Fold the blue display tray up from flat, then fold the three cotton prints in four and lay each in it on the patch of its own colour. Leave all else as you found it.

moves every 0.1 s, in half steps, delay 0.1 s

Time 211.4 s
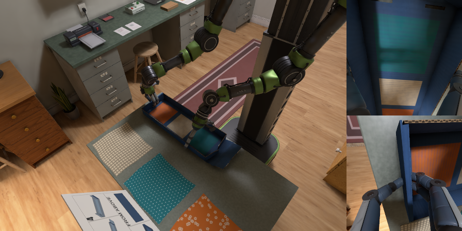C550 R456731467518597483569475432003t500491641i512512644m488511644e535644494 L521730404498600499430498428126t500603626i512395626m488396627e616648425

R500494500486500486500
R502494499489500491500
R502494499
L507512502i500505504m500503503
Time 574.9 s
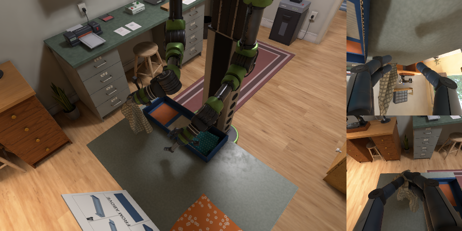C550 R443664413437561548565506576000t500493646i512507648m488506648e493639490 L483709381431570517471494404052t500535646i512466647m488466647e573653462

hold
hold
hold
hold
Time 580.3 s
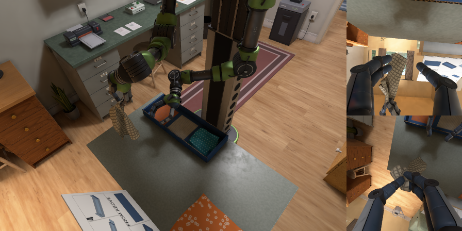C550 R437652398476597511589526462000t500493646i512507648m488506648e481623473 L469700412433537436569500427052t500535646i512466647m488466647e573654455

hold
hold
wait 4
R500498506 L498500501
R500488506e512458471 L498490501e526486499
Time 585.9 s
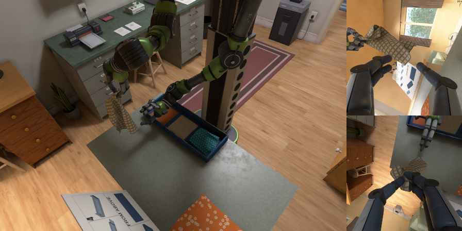C550 R437639398476597511589526462000t500493646i512507648m488506648e481611473 L452695410439467428472594481052t500535646i512466647m488466647e553640456

L484510503518496537500
L481510503518496537500
L486508502513498528500
hold
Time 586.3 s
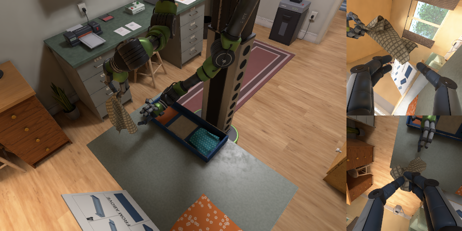C550 R437639398476597511589526462000t500493646i512507648m488506648e481611473 L450696409447463424454588489052t500535646i512466647m488466647e543637456

hold
hold
hold
L498504504
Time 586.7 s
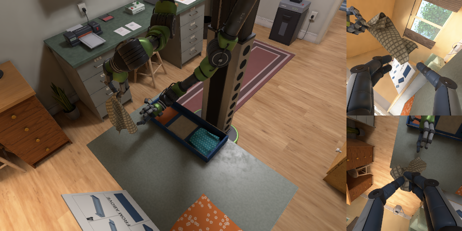C550 R437639398476597511589526462000t500493646i512507648m488506648e481611473 L450696409448463423452587490052t500535646i512466647m488466647e541637456

L493502498
L487498488
L482492476
L478490471
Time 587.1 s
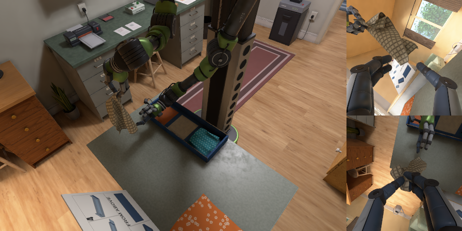C550 R437639399476597511589526462000t500493646i512507648m488506648e481611473 L449695407448463423452587490052t500535646i512466647m488466647e541637456

L477488470
L476488468
L476488468
L477488467
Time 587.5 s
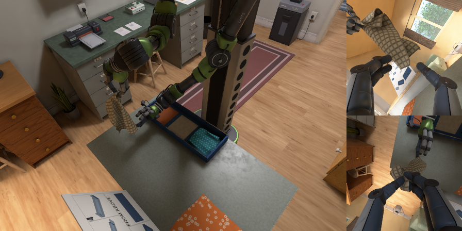C550 R437639398476597511589526462000t500493646i512507648m488506648e481611473 L445693402448463423452587490052t500535646i512466647m488466647e539636454

L481492474
L487496485
hold
hold
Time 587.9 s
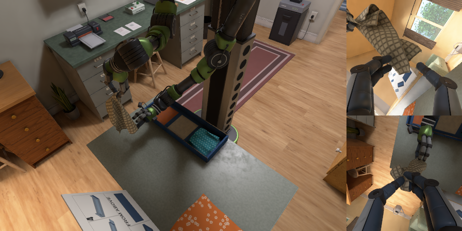C550 R437639398476597511589526462000t500493646i512507648m488506648e481611473 L443691398448463423452587490052t500535646i512466647m488466647e538636453

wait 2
Lt500495500i500505500m500506500
hold
Lt500495500i500505500
Lt500494500i500505500m500506500
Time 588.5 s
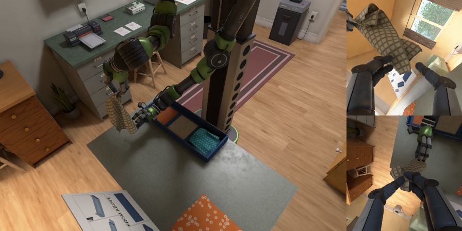C550 R437639399476597511589526462000t500493646i512507648m488506648e481611473 L443691398448463423452587490044t500531646i512470647m488471647e538636453

Lt500494500i500505500m500506500
Lt500494500i500505500m500506500
Lt500494500i500505500m500506500
Lt500494500i500505500m500506500
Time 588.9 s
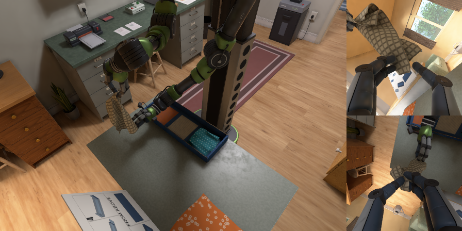C550 R437639398476597511589526462000t500493646i512507648m488506648e481611473 L443691398448463423452587490031t500524646i512475647m488477647e538636453

Lt500494500i500505500m500506500
Lt500494500i500505500m500506500
Lt500494500i500505500m500506500
Lt500494500i500505500m500506500
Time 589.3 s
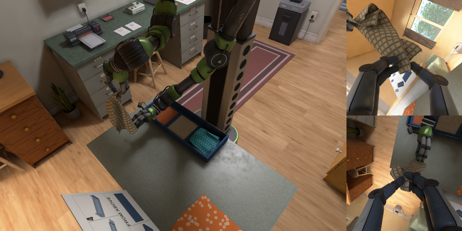C550 R437639398476597511589526462000t500493646i512507648m488506648e481611473 L443691398448463423452587490018t500517646i512481647m488484647e538636453

Lt500494500i500505500m500506500
Lt500494500i500505500m500506500
Lt500494500i500505500m500507499
Lt500494500i500505500m500507499
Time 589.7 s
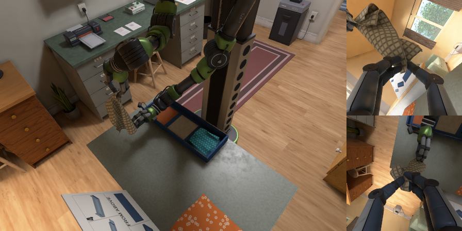C550 R437639398476597511589526462000t500493646i512507648m488506648e481611473 L443691398448463423452587490004t500510646i512487647m488491647e538636453

Lt500494500i500505500m500506500
Lt500494500i500505500m500505500
Li500506500m500506499
Lt500496499i500506500
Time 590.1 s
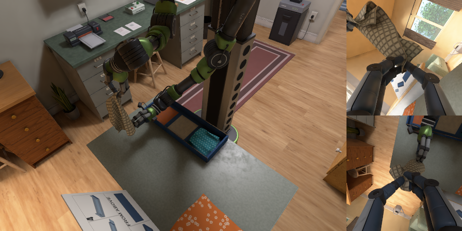C550 R437639398476597511589526462000t500493646i512507648m488506648e481611473 L443691398448463423452587490000t500506647i512492647m488494648e538636453

Li500507499
Lt500494498i500504499m500505498
Lt500490496i500506497m500508497
Lt500487494i500508496m500510496
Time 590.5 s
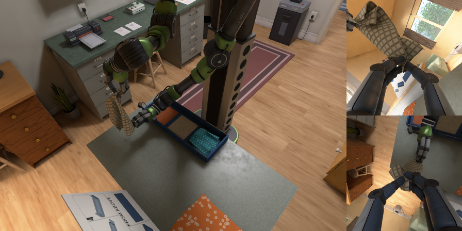C550 R437639398476597511589526462000t500493646i512507648m488506648e481611473 L443691398448463423452587490000t500506648i512493648m488495648e538636453

Lm500511495
hold
hold
hold
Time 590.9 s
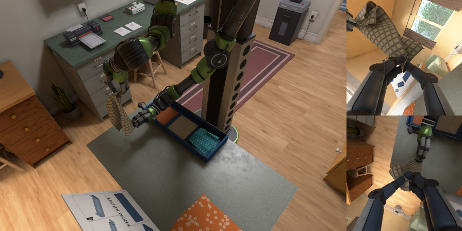C550 R437639398476597511589526462000t500493646i512507648m488506648e481611473 L443691398448463423452587490000t500505647i512494648m488495648e538636453

hold
hold
hold
hold
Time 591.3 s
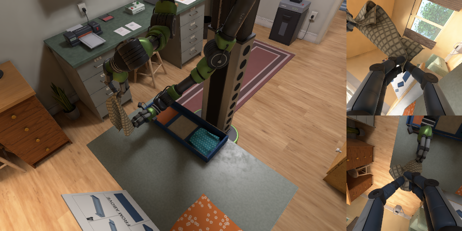C550 R437639398476597511589526462000t500493646i512507648m488506648e481611473 L443691398448463423452587490000t500505647i512494648m488495648e538636453

hold
hold
hold
hold
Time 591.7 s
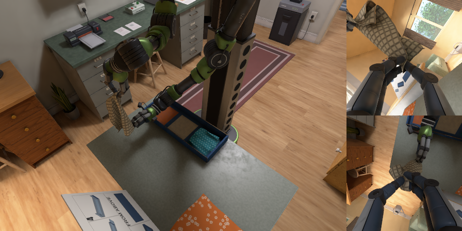C550 R437639398476597511589526462000t500493646i512507648m488506648e481611473 L443691398448463423452587490000t500505647i512494648m488495648e538636453

hold
hold
hold
hold
hold
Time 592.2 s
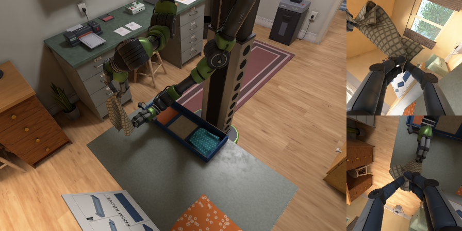C550 R437639398476597511589526462000t500493646i512507648m488506648e481611473 L443691398448463423452587490000t500505647i512494648m488495648e538636453

hold
hold
hold
hold
R496512514493504511500 L505498496502496493500
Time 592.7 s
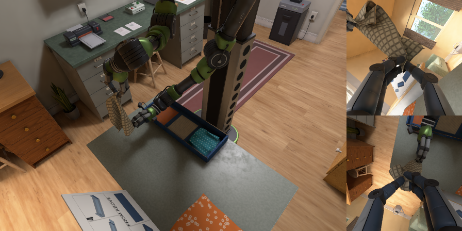C550 R437639398476597511589526462000t500493646i512507648m488506648e481611473 L443691398448463423452587490000t500505647i512494648m488495648e538636453

R491522523490510522500 L512492492504494486500
R489532533487514532500 L518486490507494481500
R487534537487514534500 L519482492507494478500
R487536537487514534500 L519482492507494478500
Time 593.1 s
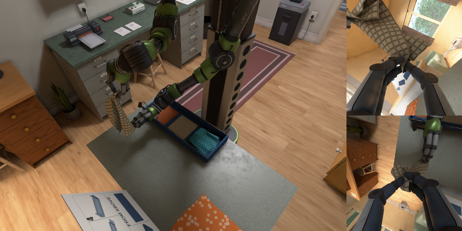C550 R435643402464593507582535455000t500493646i512507648m488506648e484617478 L445690396447470420460591491000t500505647i512494648m488495648e547639454

R486538536487514534500 L518482493507494478500
R484540534486514536500 L518484490507494481500
R484540534486514533500 L518486490509494479500
R489534528483514517500 L518486490509494479500
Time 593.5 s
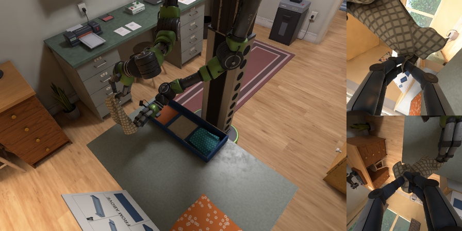C550 R432650407445584504569547445000t500493646i512507648m488506648e487622484 L449687394447481417473596495000t500505647i512494648m488495648e555640454

R496528520482512500500 L518486490507494478500
R500522513479512484500 L518486490507492478500
R502520509478510474500 L518486490507492478500
R502520506477510470500 L518486490507492478500
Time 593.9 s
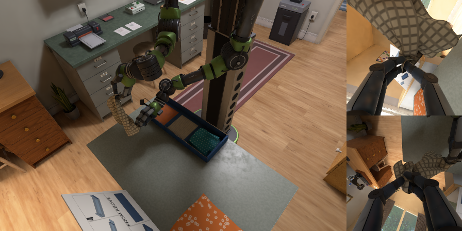C550 R432653409450587498568538437000t500493646i512507648m488506648e486624487 L452684392449489415484599498000t500505647i512494648m488495648e559641455

R502520506476508468500 L518486490507494478500
R504520505476508468500 L518486490507494478500
R504520505476508468500 L518484490510494478500
R504520505476508468500 L519482489512494480500
